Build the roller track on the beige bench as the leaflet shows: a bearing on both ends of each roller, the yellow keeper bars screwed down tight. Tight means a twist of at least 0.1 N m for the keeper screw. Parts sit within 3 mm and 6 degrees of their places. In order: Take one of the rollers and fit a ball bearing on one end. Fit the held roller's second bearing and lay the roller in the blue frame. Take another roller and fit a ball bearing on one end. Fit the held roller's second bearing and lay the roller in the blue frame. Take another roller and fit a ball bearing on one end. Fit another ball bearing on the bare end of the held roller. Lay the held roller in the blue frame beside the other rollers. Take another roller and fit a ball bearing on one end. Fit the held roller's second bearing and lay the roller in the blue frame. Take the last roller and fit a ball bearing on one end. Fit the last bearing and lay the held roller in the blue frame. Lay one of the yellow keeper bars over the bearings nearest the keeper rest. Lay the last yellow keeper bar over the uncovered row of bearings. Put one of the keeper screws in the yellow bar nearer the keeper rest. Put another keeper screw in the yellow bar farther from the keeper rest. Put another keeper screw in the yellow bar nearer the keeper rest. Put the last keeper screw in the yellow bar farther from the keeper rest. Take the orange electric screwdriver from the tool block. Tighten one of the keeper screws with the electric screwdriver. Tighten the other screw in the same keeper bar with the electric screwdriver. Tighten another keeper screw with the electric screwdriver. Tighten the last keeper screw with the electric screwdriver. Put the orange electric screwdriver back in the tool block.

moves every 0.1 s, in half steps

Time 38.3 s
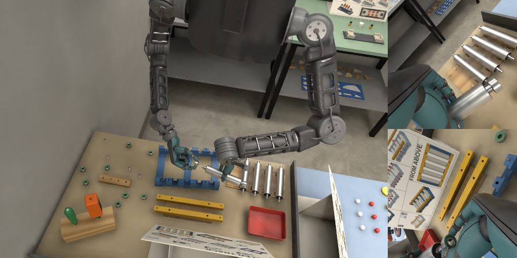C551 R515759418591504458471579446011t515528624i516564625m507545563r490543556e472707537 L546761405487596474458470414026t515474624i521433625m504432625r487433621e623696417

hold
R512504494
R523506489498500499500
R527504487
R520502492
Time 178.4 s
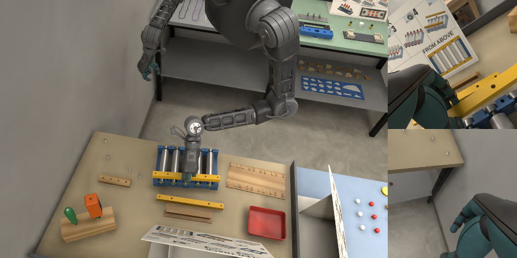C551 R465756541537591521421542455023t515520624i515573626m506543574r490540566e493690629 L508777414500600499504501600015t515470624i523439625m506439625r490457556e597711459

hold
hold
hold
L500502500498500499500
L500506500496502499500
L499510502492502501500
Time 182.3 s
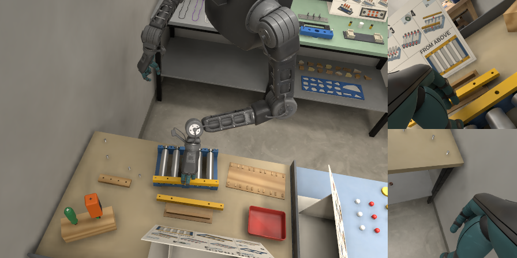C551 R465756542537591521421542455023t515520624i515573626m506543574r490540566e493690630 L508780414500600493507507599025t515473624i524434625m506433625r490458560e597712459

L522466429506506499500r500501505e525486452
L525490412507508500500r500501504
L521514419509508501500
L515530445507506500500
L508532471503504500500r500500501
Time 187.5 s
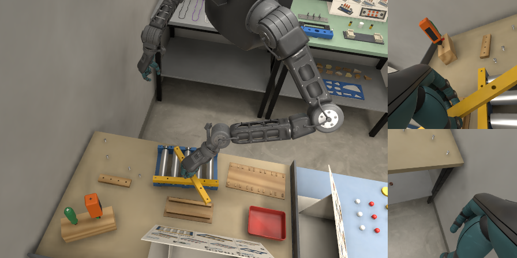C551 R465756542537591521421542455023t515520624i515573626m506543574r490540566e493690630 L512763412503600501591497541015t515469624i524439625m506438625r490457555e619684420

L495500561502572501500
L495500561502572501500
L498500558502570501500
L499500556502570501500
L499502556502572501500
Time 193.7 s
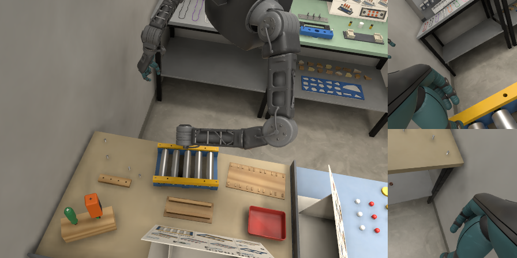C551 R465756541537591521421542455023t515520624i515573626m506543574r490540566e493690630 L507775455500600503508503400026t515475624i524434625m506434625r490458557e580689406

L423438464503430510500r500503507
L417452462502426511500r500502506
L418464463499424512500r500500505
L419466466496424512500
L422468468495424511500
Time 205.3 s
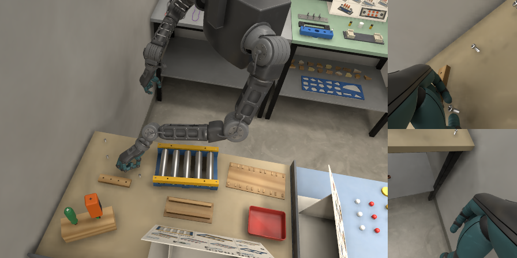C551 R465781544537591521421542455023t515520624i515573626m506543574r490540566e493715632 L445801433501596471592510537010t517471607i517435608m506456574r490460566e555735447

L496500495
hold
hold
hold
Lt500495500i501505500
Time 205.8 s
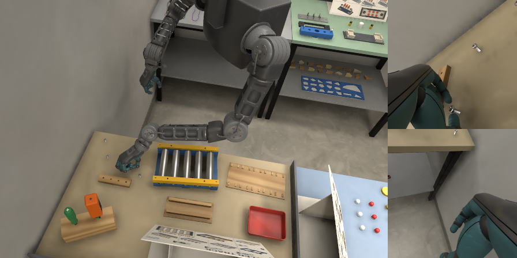C551 R465781544537591521421542455023t515520624i515573626m506543574r490540566e493715632 L445801432501596471592510537010t517471607i517435608m506456574r490460566e555735447

hold
Li501505500
Li500505500
Lt500499500i500505500
Lt500499500i500505500
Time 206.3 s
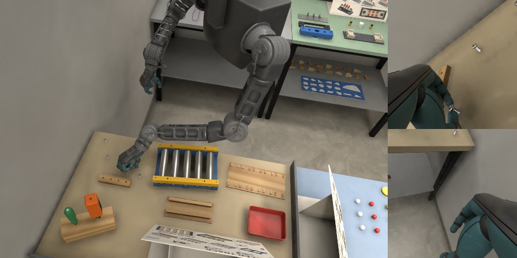C551 R465781544537591521421542455023t515520624i515573626m506543574r490540566e493715632 L445801432501596471592510537002t517466607i518443608m506456574r490460566e555735447

Lt500501499i500501499
L500498500m500500499r500500499
L500496500m500500498r500500498
L500490500t500498499i500502499
L500482500m500500498
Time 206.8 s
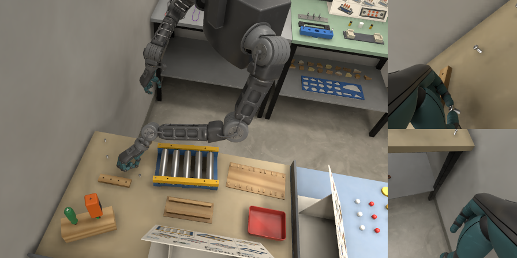C551 R465781544537591521421542455023t515520624i515573626m506543574r490540566e493715632 L445799433501596471592510537002t517467606i519443607m507456572r490460564e555735447

L501462498r500499499e507496483
L508446496e514494471
L533432485
L563434474
L591448462
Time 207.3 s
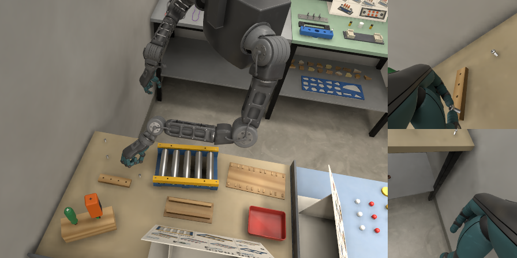C551 R465781544537591521421542455023t515520624i515573626m506543574r490540566e493714632 L453785429501596471592510537001t517466606i519444607m507456571r490459563e563734440

L604468455
L613478453
L613482453
L607484454e603458453
L598490457
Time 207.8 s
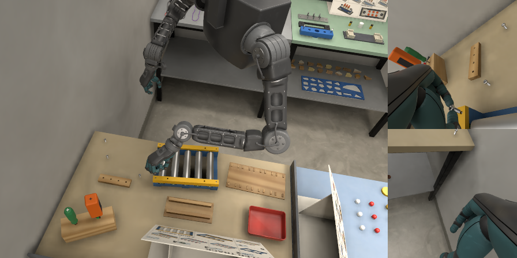C551 R465781544537591521421542455023t515520624i515573626m506543574r490540566e493714632 L480780417501596471593510537001t517466606i519444607m507456571r490459563e590728429

L571506470
L542520483
L516518495
L505508496498500499500
hold
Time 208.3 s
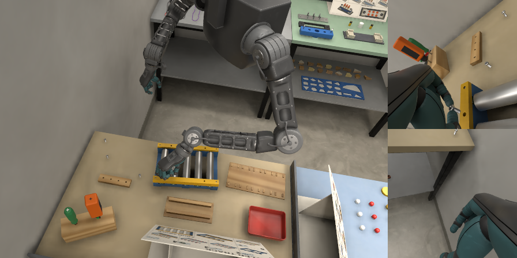C551 R465781544537591521421542455023t515520624i515573626m506543574r490540566e493714632 L489782414501596471593510537001t517466606i519444607m507456571r490459563e600723426

hold
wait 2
L500508497500500503500
L500514497500500507500
L501514498
hold
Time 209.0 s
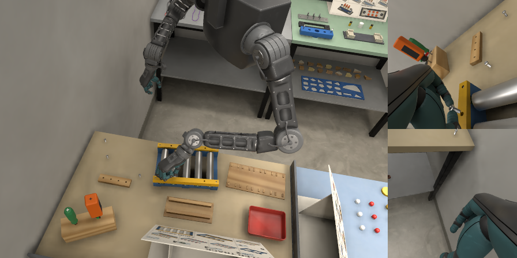C551 R465781544537591521421542455023t515520624i515573626m506543574r490540566e493715632 L488784414498596470592513536001t517466606i519444607m507456571r490459563e601723427

hold
hold
hold
L500500500499500502500
L501500498499500504500
L501502498
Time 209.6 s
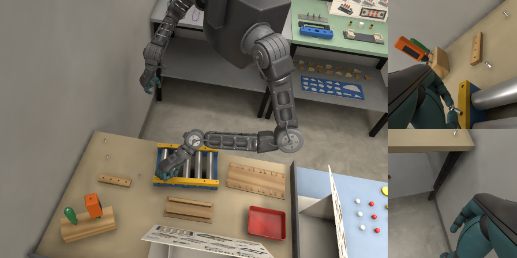C551 R465781544537591521421542455023t515520624i515573626m506543574r490540566e493715632 L488784413497595470592515536001t517466606i519444607m507456571r490459563e601723427

hold
L500502500
L500504500
hold
L500506500
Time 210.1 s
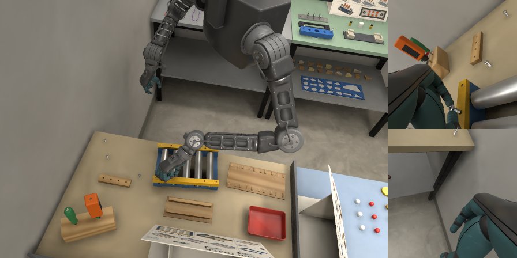C551 R465781544537591521421542455023t515520624i515573626m506543574r490540566e493715632 L488785413496595470592515536001t517466606i519444607m507456571r490459563e602723427

L500506500
L500506500
L500506500
L500508500
hold
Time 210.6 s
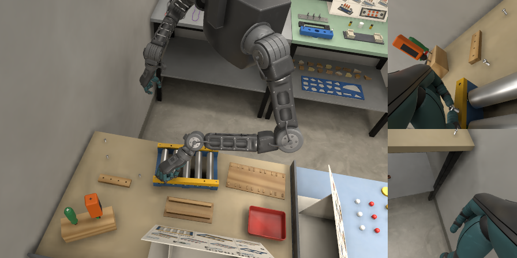C551 R465781544537591521421542455023t515520624i515573626m506543574r490540566e493715632 L488787413496595470592515536001t517466606i519444607m507456571r490459563e601724428

hold
L500500500
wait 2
Li500501500
Lt499500500i500501500
Lt500503501i500498500
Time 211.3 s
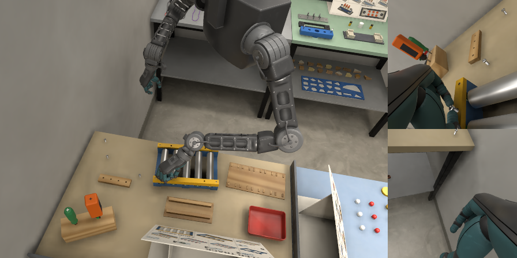C551 R465781544537591521421542455023t515520624i515573626m506543574r490540566e493715632 L488787413496595470592515536001t517466606i518443608m507456571r490459563e601724428

Lt500505502i499496500
Lt500507501i499492500m500500501r500500501
Lm500500502r500501502
hold
Lt501502499m500500502
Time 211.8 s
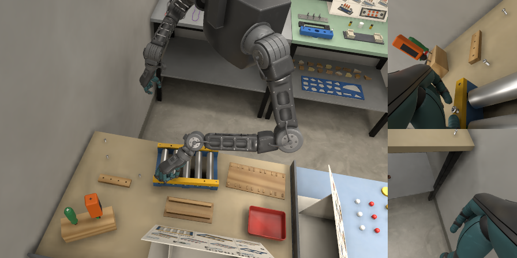C551 R465781544537591521421542455023t515520624i515573626m506543574r490540566e493715632 L488787413496595470592515536012t517473607i518436608m507456573r490460565e601724428

L496490502r500500501
L485468507
L459460520t500498500
L425474535
L400498549500500497500
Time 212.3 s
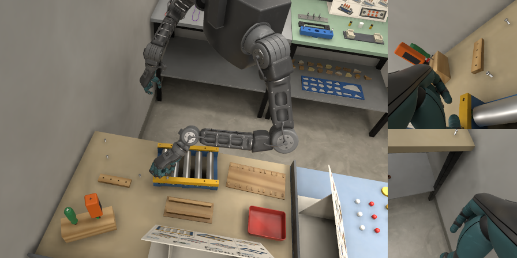C551 R466781544537591521421542455023t515520624i515573626m506543574r490540566e493715632 L483782415496595470592515536012t518473606i517435608m507456574r490460566e595727429

L387510554t500499500
L387516554500500497500e382532540
L387518554
L387518554501500498500
L387518557501500498500
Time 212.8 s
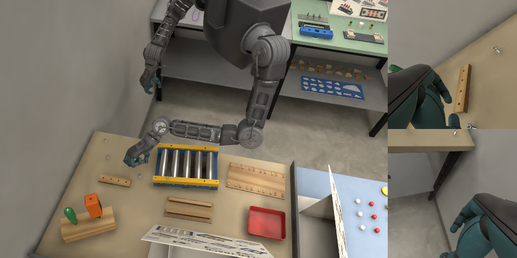C551 R465781544537591521421542455023t515520624i515573626m506543574r490540566e493715632 L452785430499595470592513537010t518471606i517435608m507456574r490460566e566734441

L389518555501500498500
L390518553501502498500
L391520552501502498500
L395524553e380452539
L418530542501500498500e398446522
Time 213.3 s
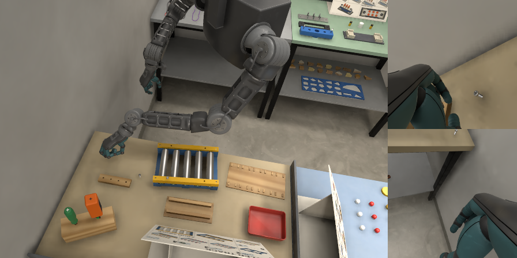C551 R465781544537591521421542455023t515520624i515573626m506543574r490540566e493715632 L425791444501596471593510536010t518471606i517435608m507456574r490460566e536728453

L451536524e427454509
L483534507500500500500e462474505
L496520502e486490502
hold
L500500500
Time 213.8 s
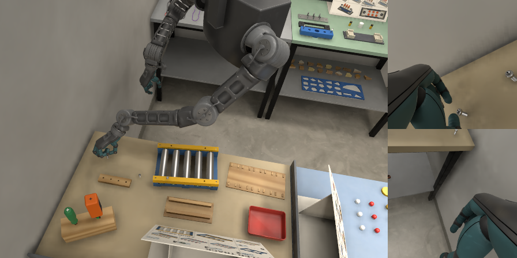C551 R465781544537591521421542455023t515520624i515573626m506543574r490540566e493715632 L418796447501595470593510536010t518471606i517435608m507456574r490460566e525722455

hold
hold
L500506500
L498510499e491492499
L497512500e488488496
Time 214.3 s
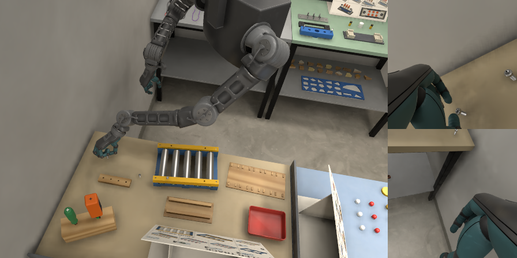C551 R465781544537591521421542455023t515520624i515573626m506543574r490540566e493715632 L418797447501596471593510536010t518471606i517435608m507456574r490460566e525721455

L498512499e489490495
L500512500e491494499
L500512500e491494499
L499510502e490492500
L500512500e490492500
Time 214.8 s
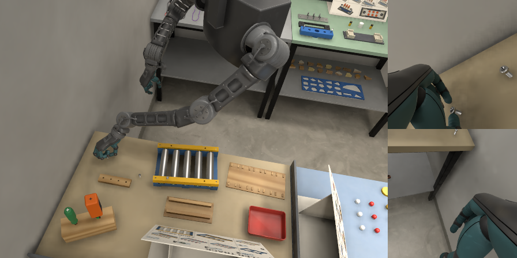C551 R465781544537591521421542455023t515520624i515573626m506543574r490540566e493715632 L418800447501595470593510536010t518471606i517435608m507456574r490460566e522719454

L502512501e492492501
L500512500e490494503
L499512502e490494503
L500512500e489492505
L500512500e489492505
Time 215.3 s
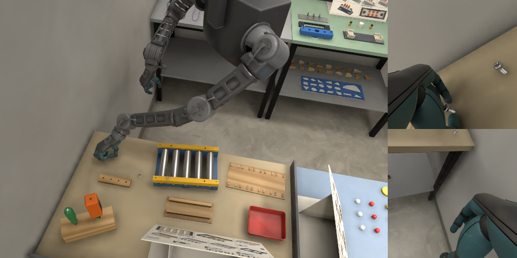C551 R465781544537591521421542455023t515520624i515573626m506543574r490540566e493714632 L418803447501595470593510536010t517471606i517435608m507456574r490460566e520717455

L501500498e503502500
hold
Lt501500502
L500500500t500500501
hold
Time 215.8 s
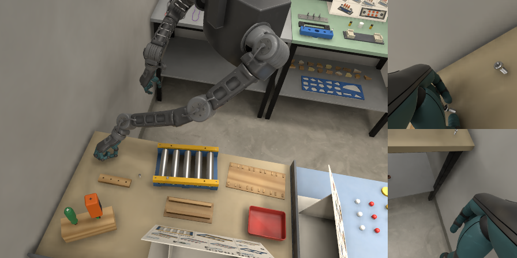C551 R465781544537591521421542455023t515520624i515573626m506543574r490540566e493715632 L418803447501596470593510536010t517471607i517435608m507456574r490460566e520717455

hold
L501496498
L501490498
L500488500e502498484
L499490502e497494483
hold
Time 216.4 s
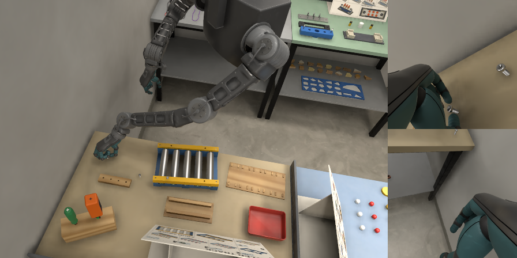C551 R465781544537591521421542455023t515520624i515573626m506543574r490540566e493715632 L418801447501595470593510536010t517471607i517435608m507456574r490460566e521717452

hold
hold
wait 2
Lt500495500i500505500
hold
Li501505500
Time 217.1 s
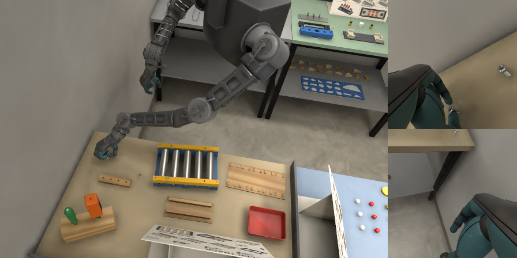C551 R465781544537591521421542455023t515520624i515573626m506543574r490540566e493715632 L418801447501595470593510536005t517468607i518438608m507456574r490460566e521717452

Li501505500
Lt500499500i501505500
Lt500502500i500505500
Lt500501499i500501499
Lm500500499r500500499
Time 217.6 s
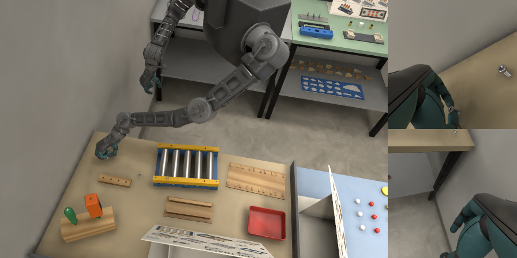C551 R465781544537591521421542455023t515520624i515573626m506543574r490540566e493715632 L418801447501596470593510536002t517468607i519444608m507456574r490460566e521717452

Lt500497499i500501499m500500498r500500498
L500498500
L500492500m500500498e498496489
L500486500r500500499e500494480
L500472500e506496472
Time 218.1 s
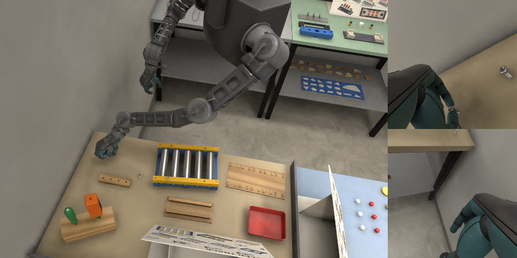C551 R465781544537591521421542455023t515520624i515573626m506543574r490540566e493715632 L418799447501595470593510536001t517466607i519444608m507456572r490460564e520716450

L503454500e513498465
L520438502
L551432505
L587446509
L611466514
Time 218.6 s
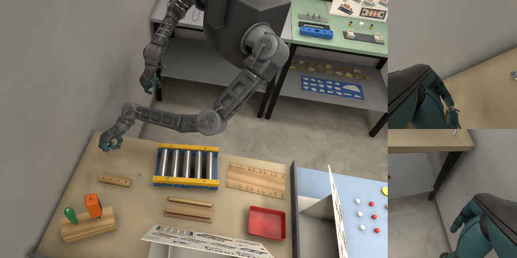C551 R465781544537591521421542455023t515520624i515573626m506543574r490540566e493714632 L427785448501596470593511536001t517466607i519444608m507456571r490460563e531719436

L621482516
L624488516
L623490515
L624490516
L623490518
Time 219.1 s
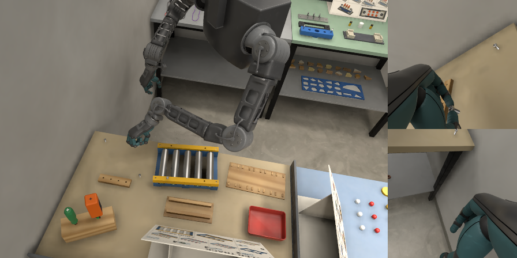C551 R465781544537591521421542455023t515520624i515573626m506543574r490540566e493714632 L457781452500596471593511536001t517466607i519444608m507456571r490460563e555724424

L623490518e587496469
L620490515e581490470
L615494514e578488475
L594506514501498498500e563490484
L562520510
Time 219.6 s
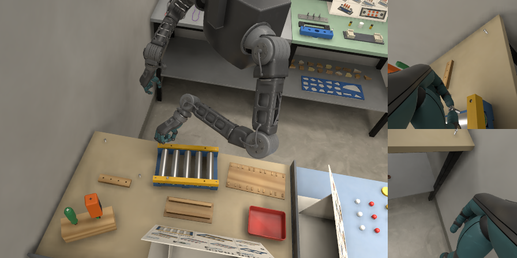C551 R466781544537591521421542455023t515520624i515573626m506543574r490540566e493715632 L487779456501596471593510536001t517466607i519444608m507456571r490460563e576722417

L529522504
hold
hold
hold
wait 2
L500504500
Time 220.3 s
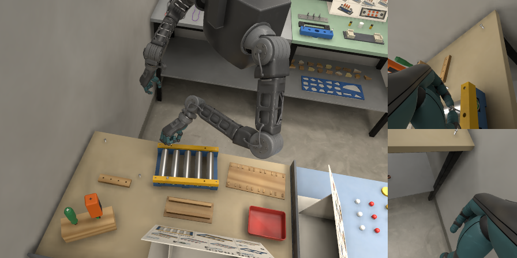C551 R465781544537591521421542455023t515520624i515573626m506543574r490540566e493715632 L490782456501596471592510537001t517466607i519444608m507456571r490460563e578722417

L500508500
L502512501500500503500
L502510501
L503508500
L500506500
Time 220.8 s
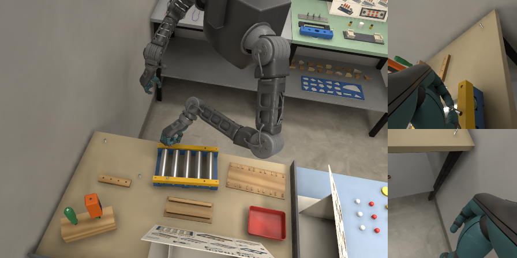C551 R465781544537591521421542455023t515520624i515573626m506543574r490540566e493715632 L491784457500596471592511537001t517466607i519444608m507456571r490460563e579722418

L500506500
L500506500
L500504500
L500506500
L500506500
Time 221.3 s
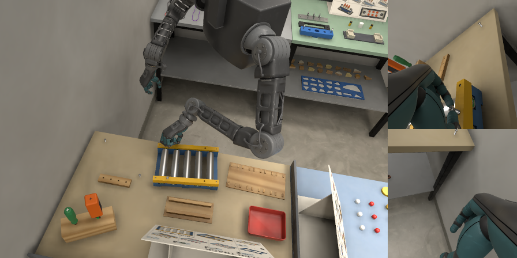C551 R465781544537591521421542455023t515520624i515573626m506543574r490540566e493715632 L490786456500596471592511537001t517466607i519444608m507456571r490460563e579722418

L500508500
L500506500
L500506500
hold
hold
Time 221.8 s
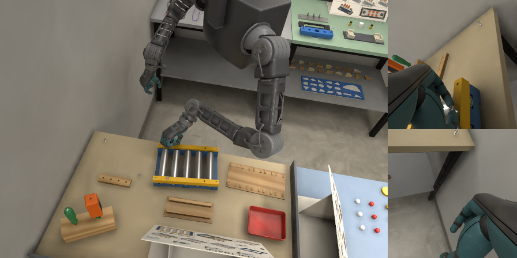C551 R465781544537591521421542455023t515520624i515573626m506543574r490540566e493715632 L490787456500596471592511537001t517466607i519444608m507456571r490460563e579723419

hold
Lt500499500i500501500
Lt500499500i500501500
Lt500502500i500498500
Lt500504501i499496500
Lt500507501i499491500
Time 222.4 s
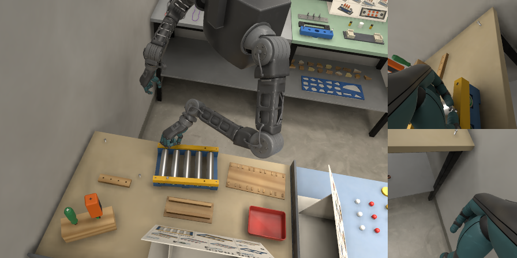C551 R465781544537591521421542455023t515520624i515573626m506543574r490540566e493715632 L491787456500596471592511537004t517468607i518442608m507456571r490460563e579723419

Lt500506501i499493500m500500502r500500502
Lt500505501
Lt500503499m500500502r500500502
L498492499
L493468493500498500500r500500501
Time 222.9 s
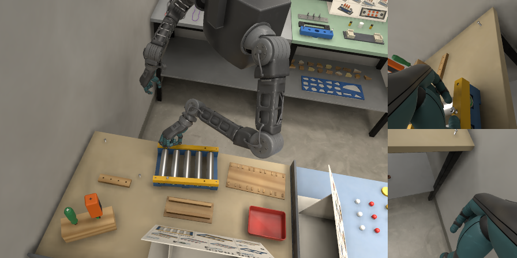C551 R465781544537591521421542455023t515520624i515573626m506543574r490540566e493715632 L490787456500596471592511537013t517474607i517435608m507456573r490460565e579723418

L476452475500492500500t500498500m499500501
L448458445500480500500t500497500e466494493
L423474422500466500500e444502502
L410488410500458500500t500498500e432508512
L411500408501454498500e425512525
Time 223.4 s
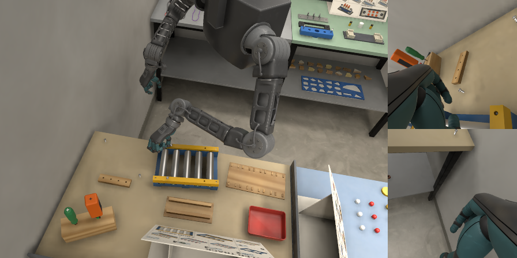C551 R465781544537591521421542455023t515520624i515573626m506543574r490540566e493715632 L477779442506596472583511555011t517472606i517435608m506456574r490460566e570722418

L412508407501452498500e419510530
L419524417500454500500e417508536
L437556437500458500500e426510545
L461578462498466499500e439512550
L485576484498476499500e460512542
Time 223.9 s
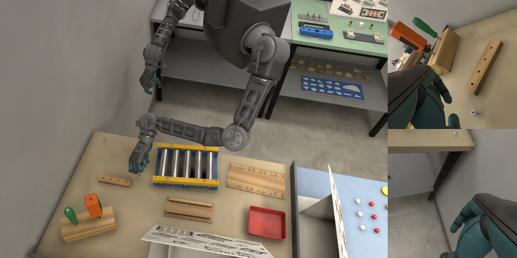C551 R465781544537591521421542455023t515520624i515573626m506543574r490540566e493715632 L460789424518596477556509582010t517471607i517435608m506456574r490460566e551725428

L495554496499488502500
L501528498499496502500
hold
hold
hold
hold
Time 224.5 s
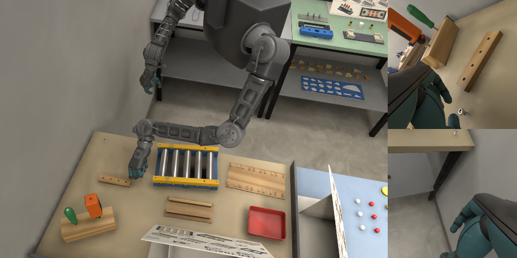C551 R465781544537591521421542455023t515520624i515573626m506543574r490540566e493715632 L459796424519596478552510585010t517471607i517435608m506456574r490460566e548726432

L499504502
L497508500
L494512501
L497512500
L498512499
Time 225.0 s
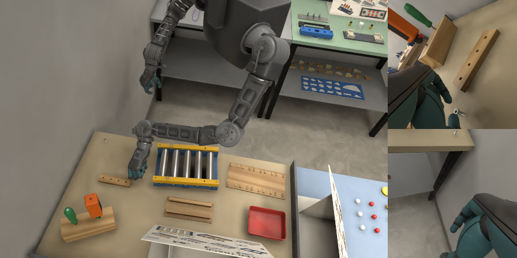C551 R465781544537591521421542455023t515520624i515573626m506543574r490540566e493715632 L458798424519596478552510585010t517471607i517435608m506456574r490460566e547726433

L501512498
L500512500
L500512500
L499512502
L500512500
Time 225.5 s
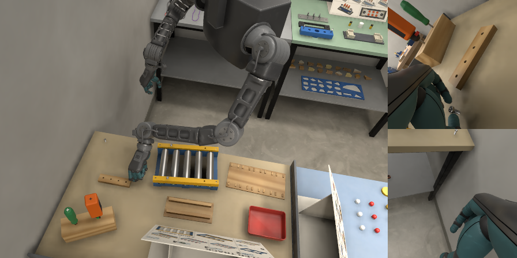C551 R465781544537591521421542455023t515520624i515573626m506543574r490540566e493715632 L458801424519596478552510585010t517471607i517435608m506456574r490460566e546727434

L500512500
L500512500
L500512500
L500512500
L500500500
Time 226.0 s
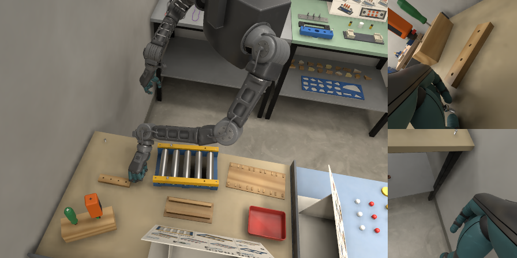C551 R465781544537591521421542455023t515520624i515573626m506543574r490540566e493715632 L458803424519596478552510585010t516471605i517435608m506456574r490460566e546727435

Lt502500501
hold
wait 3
L501494498
L501490498
L500488500
